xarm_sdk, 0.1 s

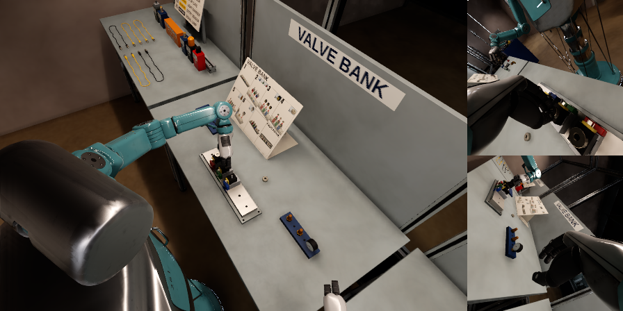R 480 -260 172, 50 19 -85, 45 78 44, 30, tips 15 24 125, 24 69 125, 6 69 125. L 460 331 113, 0 -1 -100, 30 96 -1, 7, tips 14 -36 123, 23 -58 124, 6 -59 125. Base. Camera 182 -229 977, 30 53 -79, 87 -49 0
right.set_servo_cartesian([480.5, -260.3, 172.4, 152.7, 17.9, 141.1])
right.set_gripper_position(264)
right.move_thumb(15.1, 24.2, 124.8)
right.move_index(23.8, 69.1, 125.4)
right.move_middle(6.4, 69.1, 125.3)
left.set_servo_cartesian([460.5, 331.1, 113.3, -179.6, 0.3, 162.8])
left.set_gripper_position(63)
left.move_thumb(14.0, -36.1, 123.0)
left.move_index(23.3, -57.5, 124.3)
left.move_middle(5.9, -58.9, 124.8)
base.move(0.0, 0.0, 0.0)

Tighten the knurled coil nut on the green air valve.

right.set_servo_cartesian([480.7, -259.9, 172.2, 152.7, 17.9, 141.1])
right.set_gripper_position(266)
right.move_thumb(14.7, 24.0, 124.4)
right.move_index(23.5, 69.4, 125.6)
left.set_servo_cartesian([460.0, 332.1, 108.5, -180.0, -0.1, 179.1])
left.set_gripper_position(193)
left.move_thumb(15.0, -26.6, 124.0)
left.move_index(23.8, -67.1, 125.2)
left.move_middle(5.9, -66.9, 124.8)
